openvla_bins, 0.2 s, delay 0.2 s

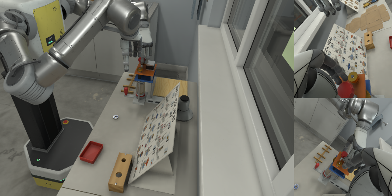R -71 -147 824, -6 79 61, 19 -59 78, 104, tips 9 -10 133, 25 112 135, 6 113 135, -11 113 131. L -26 -199 1069, -6 79 61, -33 -59 74, 43, tips 14 -21 134, 26 -80 136, 7 -81 135, -11 -43 71. Base. Camera 816, 5 -79 -61

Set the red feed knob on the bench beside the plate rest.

128 128 128 128 128 128 255 128 128 128 128 128 128 128 128 128 128 128 128 128 128 128 128 128 128 77 128 127 128 128 130 128 128 130 128 128 128 128 128 128 128
